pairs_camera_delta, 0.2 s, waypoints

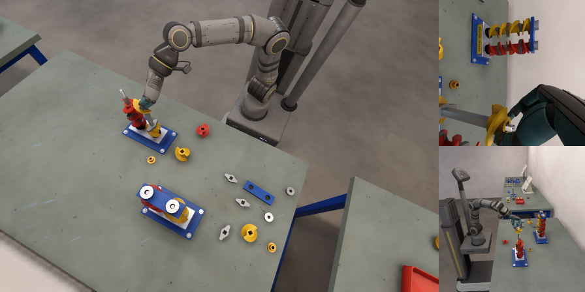R -233 -132 597, -68 28 68, -6 90 -43, 13, tips 13 20 104, 13 53 105, 6 38 53. Base. Camera 1502, 8 -42 -90

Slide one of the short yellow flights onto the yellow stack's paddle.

position x=-4 y=+19 z=+41 rotation rx=+0.1 ry=+0.1 rz=+0.0 grip=-13 thumb thumb_x=+1 thumb_y=+13 thumb_z=-3 index index_x=+2 index_y=-12 index_z=-4 middle middle_x=+0 middle_y=+0 middle_z=+0 | base forward=+0 left=+0 turn_left=+0.0
